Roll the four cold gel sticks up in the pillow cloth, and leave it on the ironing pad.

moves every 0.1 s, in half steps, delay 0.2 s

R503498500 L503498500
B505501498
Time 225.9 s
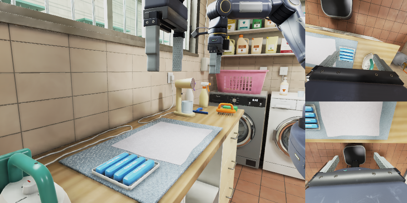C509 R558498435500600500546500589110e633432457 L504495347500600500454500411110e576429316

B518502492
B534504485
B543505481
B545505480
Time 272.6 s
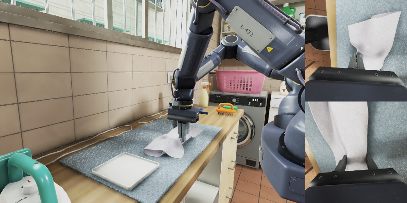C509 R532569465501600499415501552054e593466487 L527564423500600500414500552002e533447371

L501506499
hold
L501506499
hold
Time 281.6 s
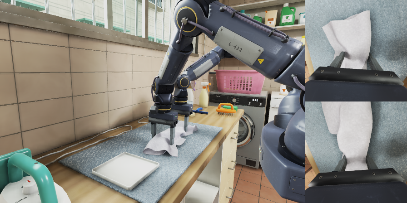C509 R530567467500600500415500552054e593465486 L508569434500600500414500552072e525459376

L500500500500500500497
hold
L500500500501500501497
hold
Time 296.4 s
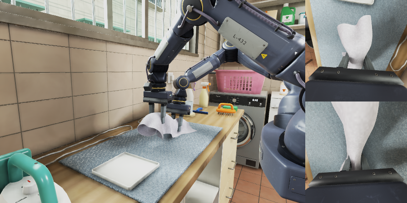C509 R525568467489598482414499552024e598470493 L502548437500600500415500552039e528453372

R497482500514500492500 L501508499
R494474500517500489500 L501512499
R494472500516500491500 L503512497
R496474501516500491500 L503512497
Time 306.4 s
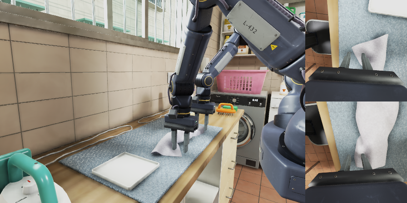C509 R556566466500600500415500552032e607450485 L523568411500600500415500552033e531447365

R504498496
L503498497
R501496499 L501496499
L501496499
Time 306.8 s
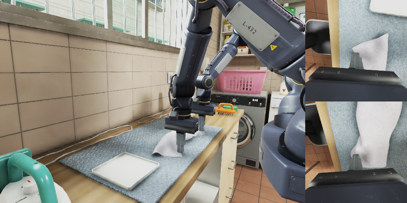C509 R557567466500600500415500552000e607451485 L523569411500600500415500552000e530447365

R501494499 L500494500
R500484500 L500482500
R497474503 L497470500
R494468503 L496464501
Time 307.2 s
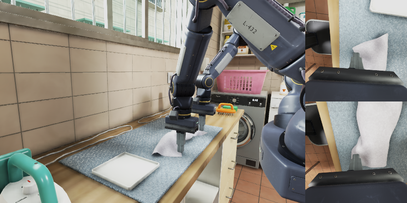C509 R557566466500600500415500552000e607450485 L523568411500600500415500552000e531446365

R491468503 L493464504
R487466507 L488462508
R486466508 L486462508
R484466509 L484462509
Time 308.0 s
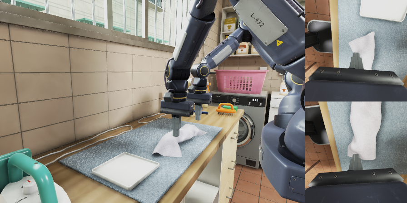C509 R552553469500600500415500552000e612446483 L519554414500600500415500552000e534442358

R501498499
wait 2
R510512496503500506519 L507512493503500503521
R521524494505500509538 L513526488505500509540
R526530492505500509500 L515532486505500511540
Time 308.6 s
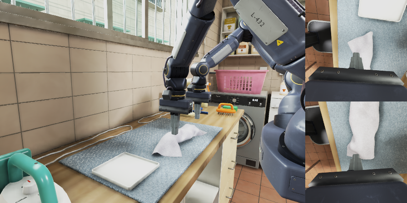C509 R551553469500600500415500552000e612446483 L518553414500600500415500552000e534441358

R526530492505500509540 L515534486505500511540
R521532494504500507538 L512534489504500507540
R519534493504500507500 L509536492504500504527
R510536496e483516505 L504534496503500503500
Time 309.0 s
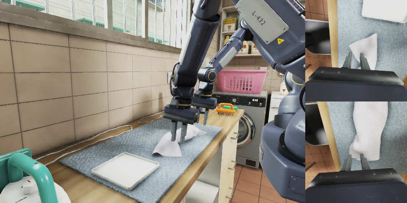C509 R557560468493600504415492552034e612445482 L521560411493600504415492552031e535441360

R504536499 L503534497
R503528500 L501526499
R501522499500500500490 L501522499500500500490
R504512496 L504512496
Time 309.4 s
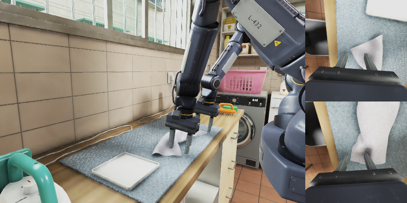C509 R558568467491599505415490552050e609447482 L521568411491599506415490552050e534443365

R507506496500500500480 L507506496500500500480
R507502496 L509502495
R507502496500500500470 L504502496500500500484
R507500496 L509502495
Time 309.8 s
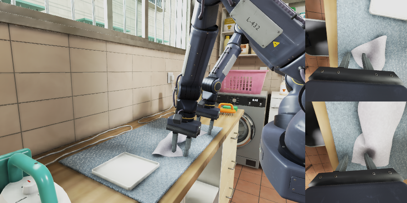C509 R559570467491599505415490552044e607449483 L522570410491599506415490552031e534444367

R509500495500500500487 L510502493500500500490
R507500493 L512502492
R507500493500500500495 L510502493500500500494
R509500495500498500495 L510502493500500500495
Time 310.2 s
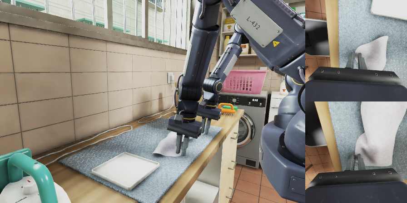C509 R560570466491599505415490552009e607448482 L523570410491599506415489552011e535444368

R510502496 L510504493499500499500
L510504493
R506500497
R506500497 L507502496499500499495
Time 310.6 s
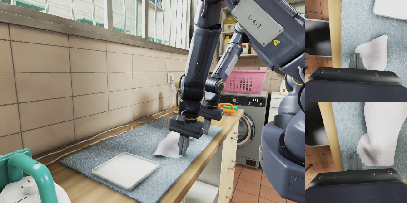C509 R562570465491599505415489551000e607448482 L524570409490599506415489552001e536443368

R504498496 L507500496
R500486500499502496500 L501488499499500496500
R493474504497502494500 L496476501497500491500
R489468505496500493500 L491468505496500490500
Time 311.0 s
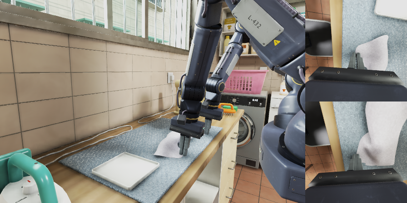C509 R562570465491599505415490551000e607447482 L525570408491599505415490552002e536443368

R490466504495500491500 L490466507495500491500
R490466504495500491500 L490466507496500493500
R491470505496500493500 L491470505496500493500
R494480503 L494480503
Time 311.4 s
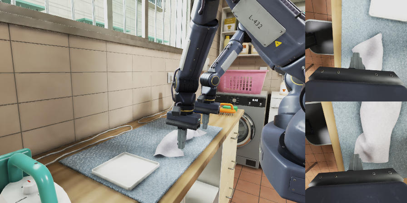C509 R560563466497600502415497552000e611447483 L523563410497600502415497552000e533443362

R499492501499500499500
R501498499
hold
hold
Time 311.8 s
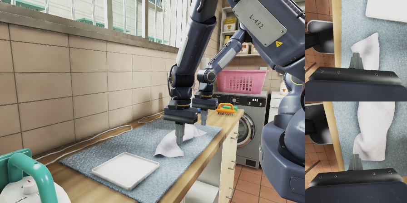C509 R559560467500600500415500552000e613446484 L522560411500600500415500552000e533443359

hold
R500500500 L501500499
hold
L500500497
R503500500
hold
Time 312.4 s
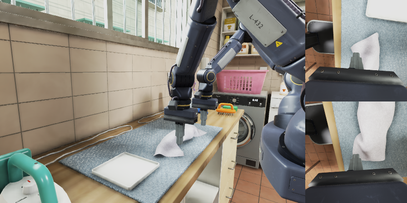C509 R559560467500600500415500552000e612447484 L522560410500600500415500552000e533443360

hold
R501486499500500500520 L501488499500500500520
R501478499500494500540 L501478499500504500540
R501482499500462500540 L501482499500528500540
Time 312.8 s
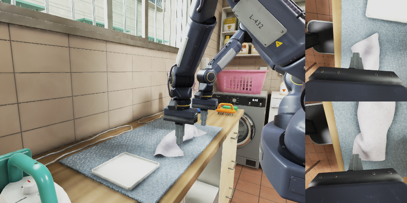C509 R559560467500600500415500552000e612447484 L522560410500600500415500552000e533443359

R501492499500426500540 L501492499500554500540
R499498499500410500537 L501498499500566500540
R501500499500406500500 L501500499500568500539
R501500499500406500500 L501500499500568500500
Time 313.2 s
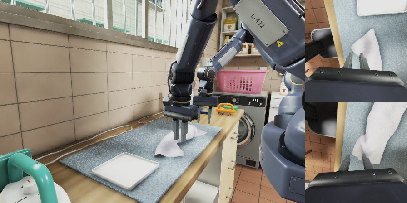C509 R559557467500600500402500519045e615446485 L522557410500600500431500572028e532442357

R501498499500408500500e506522524 L501498499501568501500
R500498500501408501500 L501498499501568501500
R501500499501414501500 L501500499500562500500
R501500499500446500500 L501500499500538500500
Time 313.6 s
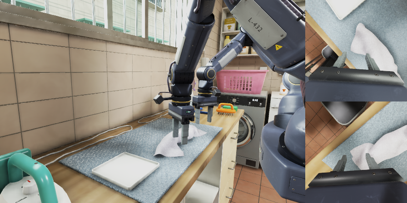C509 R559557467500600500412500452060e617450489 L522557410500600500475500597060e529445354

L500498500500514500500
R501498499500498500500 L501498499500502500500
hold
hold
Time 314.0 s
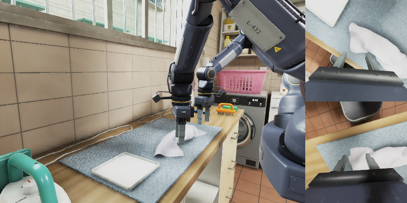C509 R559557467500600500433500426060e617453492 L522557410500600500499500600060e527446352

hold
R503520497499496501504 L503518500503494500500
R503540497499494501507 L506538500503488500500
R503546497497492503500 L507546502503488500500
R502542496497492503500 L506544500503488500500
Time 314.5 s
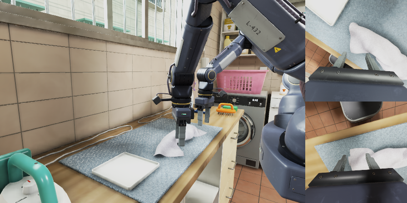C509 R559560467500600499434499425060e617453492 L522560410500600501496499600060e527447353

R503532497 L504532499503492500500
R503522497 L503522497
R501516499 L501516499
R501516499500500500489 L501518499499500501490
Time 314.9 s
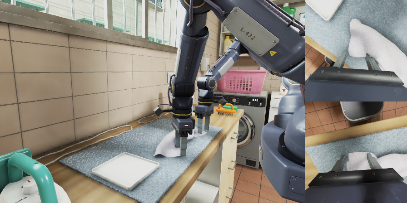C509 R559568467498600498437497422067e614459494 L523568411500600503489497599059e525450357

R497510497 L500516500
R496504496500500500478 L501510501499500499480
R496504493 L501508501499500499500
R499504496500500500490 L501508501497500500473
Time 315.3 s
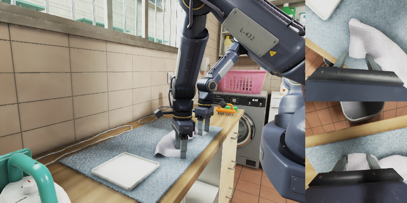C509 R559570466498600498437497422056e612460495 L523570411499600503489496599059e524451359

R500504497500500500490 L503508497496500498500
R500504497500500500490 L502508496496500498490
R499504496501500499490e496510504 L502508496
R500504497501502499490 L502508496496500498490
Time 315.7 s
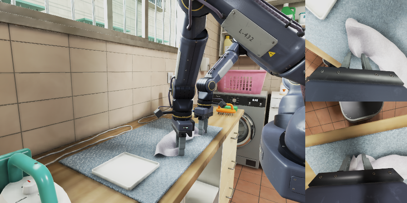C509 R558570465498600497437496422030e611460495 L523570413499600504489495599024e524452359

R500504497501502499490 L500508497496500498490
R500506497501500499490 L502508496496498498494
R500506497501500499492 L501508499499498499494
R499506496501500499494 L503510500499500499500
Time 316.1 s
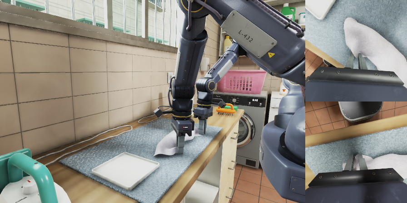C509 R557570464498600497437496422011e611461495 L523570413499600503489496599007e524452360

L503508500
R500504494 L501508501
R499504493 L503508503499502499490
R497502494 L503504503
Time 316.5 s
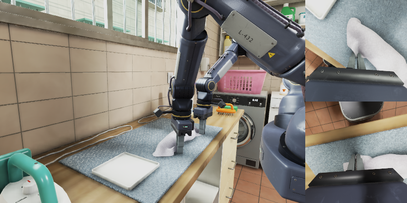C509 R557570464498600498437498422004e610461495 L523570413499600503488497599006e524452360

R500490497 L503494500
R503476500 L503480497
R504466502 L504468493
R506464500 L504464493
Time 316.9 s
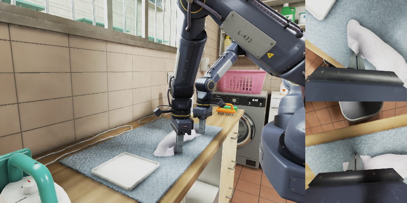C509 R557569464498600498437498422003e610461494 L522569414499600502489498599003e524452360

R506464503 L504466493
R503468503 L502470493
R503480500 L502480496
hold
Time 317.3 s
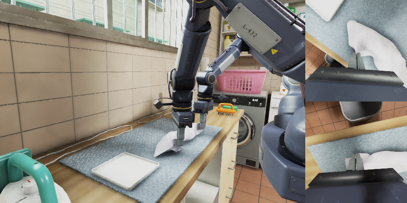C509 R557562464498600498437497422003e614456493 L523562413500600503489497599003e526448356

hold
hold
hold
hold
hold
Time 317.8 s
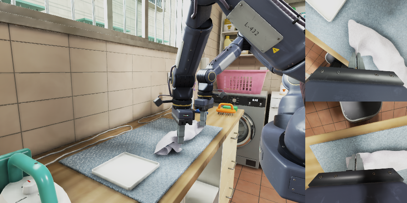C509 R558560465498600498437497422003e616455492 L523560412500600502489498599003e527447355

R502492511 L495494486500498500500
R504486524501500499500 L489488474497498500500
R503480527503502497500 L487482471
R499476523 L485478476496500498500
R494470520501500499500 L482472484
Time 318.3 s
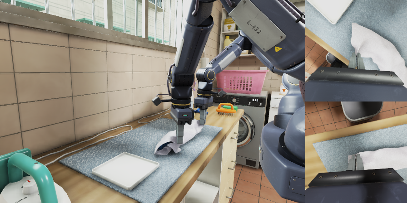C509 R558558468499600499437498422003e617454493 L521559409500600501489499599003e528446353

R488466517 L479466495
R484466515 L479466504
R478466515 L476466509
R476472515 L474468513
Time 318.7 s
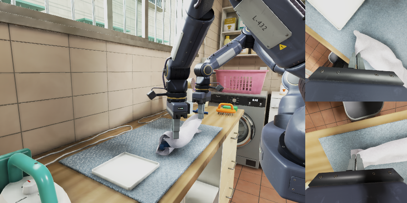C509 R556552472500600499437499423003e620452492 L517553407500600500489500599003e529444348

R474476516 L473472515
R474476516 L471474516
R476478512 L473478515
R484486507 L484486509
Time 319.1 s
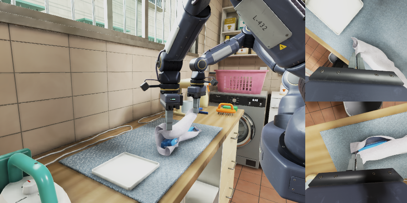C509 R551546476500600499437499423003e619452492 L511546410501600500489500599003e529444347

hold
hold
hold
hold
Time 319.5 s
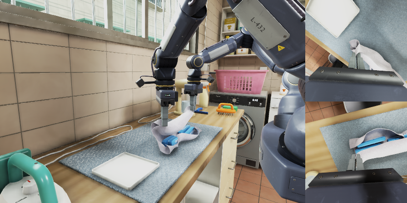C509 R548544477500600499437499423003e618453491 L508544412501600500489500599003e528445348

hold
hold
R480496514 L480496511
R458492526 L455492523
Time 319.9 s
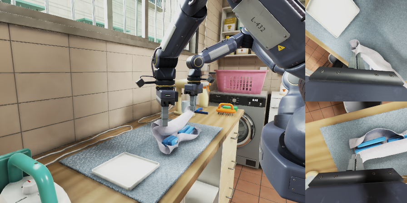C509 R548544477500600499437499423003e618453491 L508544412500600500489500599003e528445348

R447496531 L445496530
R447500531 L445500530
R448506532e457538507 L447506528
R448514532e456542506 L445514530
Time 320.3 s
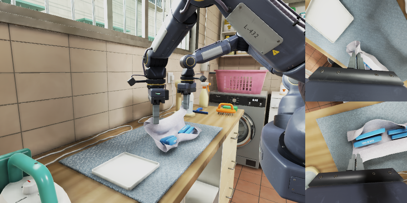C509 R539543483500600499437499423003e613456492 L499544417501600500489500599003e525449352

R450522531e455544501 L447522528
R452526528e455544499 L448526527
R453528525e456544497 L454528524
R460530524e458542496 L458530523
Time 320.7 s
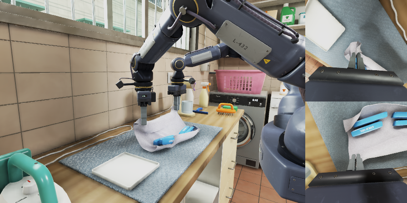C509 R528547490500600499437499423003e604464493 L488547424501600500489501599003e520457359

R464534523e459544495 L463536522
R467536520e463542493 L465536519
R468536519e466544493 L468536516
R471532516 L470534515
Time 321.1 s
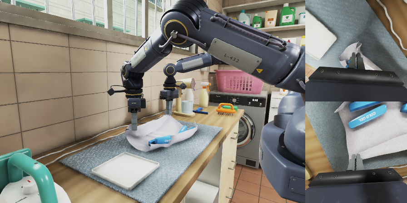C509 R519555496500600499437499423003e595473493 L479555430501600500489501599003e516467366

R484520509 L483522508500498503500
R496506504503500500500
R503498500 L501496499
hold
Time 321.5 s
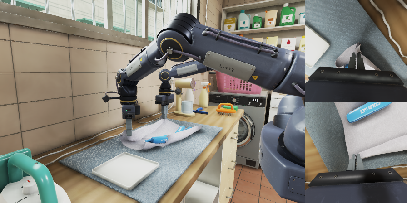C509 R514561499500600499437499422003e589481492 L474561433500600500488500599003e515475371

hold
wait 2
R501496499
hold
R501496499
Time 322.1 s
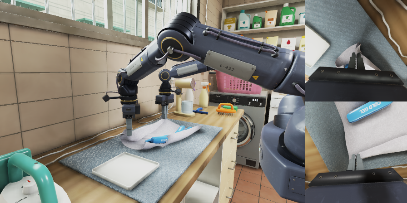C509 R514560499500600500437500423003e589481491 L474560433500600500488500599003e515475371

hold
hold
hold
R494506505 L493506501
R486516511 L483516505
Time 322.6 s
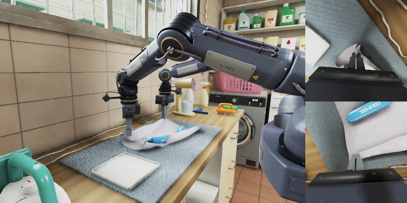C509 R514560499500600500437500423003e589480491 L474560433500600500488500599003e515475371

R483522514 L479522506
R485520514 L479520506
R488516514 L481516504
R490516512 L483516502
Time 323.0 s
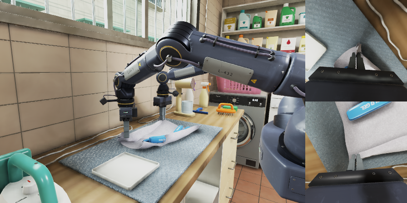C509 R511564501500600500437500422003e586484490 L470564434501600500488500599003e514479373

R491516511 L484518501
R491516511501500501527 L486520500499500501527
R494510508 L490516498
hold
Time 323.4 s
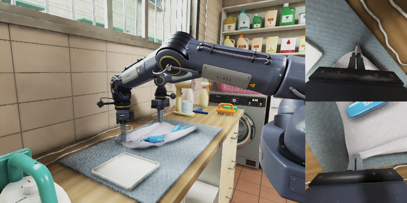C509 R508567503500600499437499422003e583489489 L467567436501600500488500599003e514484376

hold
hold
L501500499501500501500
hold
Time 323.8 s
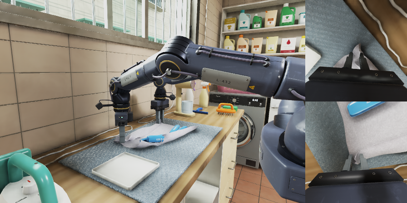C509 R507569504500600500437500422028e582491488 L466569436501600499488501599027e514487378

L501496499
hold
hold
hold
R497482500 L499482501
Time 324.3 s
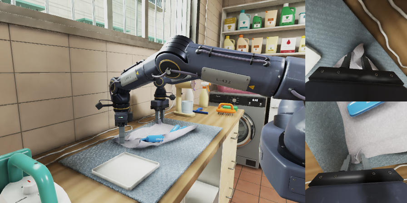C509 R507568504500600500437500422030e582490488 L466569436500600500489500599030e514486377

R496464501 L497466503
R497450497 L500452503
R503448494 L506448500
R505444490 L511444500
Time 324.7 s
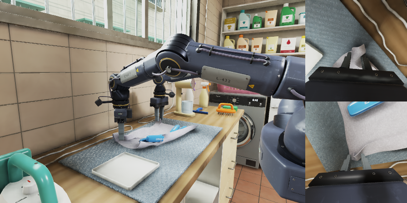C509 R507564505500600500437500422030e582489487 L465564436500600500488500599030e514485378

R509448486500504500504 L516446499500498500504
R515464481500516500500 L523462495500490500500
R520482478499530499508 L529482492500480500508
R522490477500538500500 L531492492500476500500
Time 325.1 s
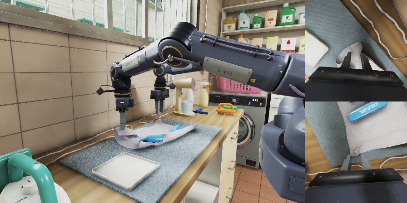C509 R507553502499600500435500424030e584482487 L467553436500600500487500599030e515478376

R521492475500538500504 L533492494500476500505
R522490474500538500500e515482508 L534490493500476500500e503480486
R523492475500538500504 L534490493499476499504
R522492477500538500500 L531492492500476500500
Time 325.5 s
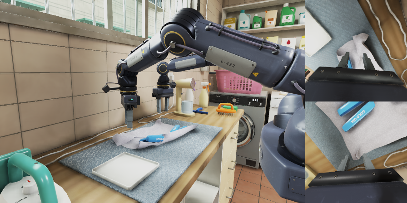C509 R512551497500600500417500444042e588476488 L474551435499600500470500595042e517471373

R521490475500540500504 L533492494500476500504
R521490475500538500500 L531492492501476499500
R522492474500538500504 L533492494501476499504
R521492475500538500500 L533490494500476500500
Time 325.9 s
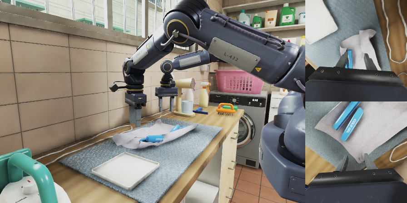C509 R516549492500600500405500470050e592471489 L481550434500600500453500588050e518466370

R521492475500538500504 L533490494500476500504
R522490477500538500500 L533492494499476499500
R523492475500538500504 L530492494499476499504
R522492474500538500500 L533492494500476500500
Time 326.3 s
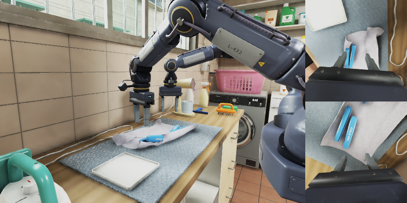C509 R520548487500600500400500498058e594465488 L487548432500600500438500579058e521460368

R519490474500538500504 L531490492500476500504
R521490475500538500500 L533490494500476500500
R522492477500538500504 L531492492500476500504
R522492474500538500500e510484496 L531492492500476500500
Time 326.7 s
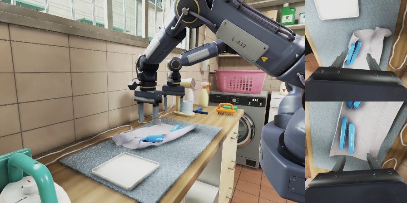C509 R524546482500600501404500527066e597460486 L493547431500600500425500566066e524455367

R521492475500536500500e510486496 L530492494500478500500
R513494485500522500500e504492496 L520494495500486500500
Re500498497
hold
